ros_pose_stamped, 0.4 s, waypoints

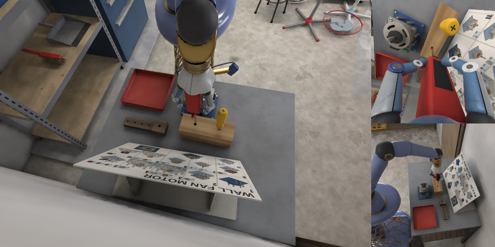R 542 158 212, 4 1 -100, 99 -10 4, 38, tips 0 -22 145, 23 14 145, -28 15 145. Base. Camera 830 219 688, -41 -14 -90, -23 97 -5
pose: {position: {x: 0.5416, y: 0.1580, z: 0.2122}, orientation: {x: 0.742, y: 0.670, z: 0.016, w: 0.011}}
gripper: {position: 0.0379}
thumb: {thumb_x: 0.0000, thumb_y: -0.0221, thumb_z: 0.1447}
index: {index_x: 0.0232, index_y: 0.0140, index_z: 0.1449}
middle: {middle_x: -0.0276, middle_y: 0.0155, middle_z: 0.1453}
base: {forward: 0.0000, left: 0.0000, turn_left: 0.000}

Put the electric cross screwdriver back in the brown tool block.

pose: {position: {x: 0.5390, y: 0.1585, z: 0.2010}, orientation: {x: 0.739, y: 0.673, z: 0.017, w: 0.019}}
gripper: {position: 0.0230}
thumb: {thumb_x: -0.0020, thumb_y: -0.0102, thumb_z: 0.1393}
index: {index_x: -0.0147, index_y: 0.0031, index_z: 0.1222}
middle: {middle_x: 0.0178, middle_y: 0.0023, middle_z: 0.1163}
